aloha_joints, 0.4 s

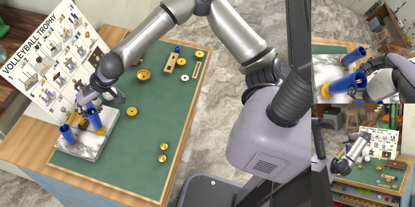R joints 126 22 47 96 -76 -29 32, 551 22 166, 0 0 -100, 81 58 0, 27, tips 12 18 104, 20 57 106, 5 57 106, -8 36 47. Torso joints 744. Base. Camera 207 372 866, 19 -53 -83, -94 -33 -1
[2.207, 0.375, 0.813, 1.672, -1.333, -0.514, 0.564, 0.33, 0.012, 0.018, 0.104, 0.020, 0.057, 0.106, 0.005, 0.057, 0.106, -0.008, 0.036, 0.047, 0.744, 0.000, 0.000, 0.000]

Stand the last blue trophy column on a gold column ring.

[2.194, 0.354, 0.774, 1.682, -1.375, -0.464, 0.612, 0.15, 0.013, 0.029, 0.102, 0.019, 0.051, 0.104, 0.005, 0.052, 0.104, -0.008, 0.036, 0.047, 0.744, 0.000, 0.000, 0.000]
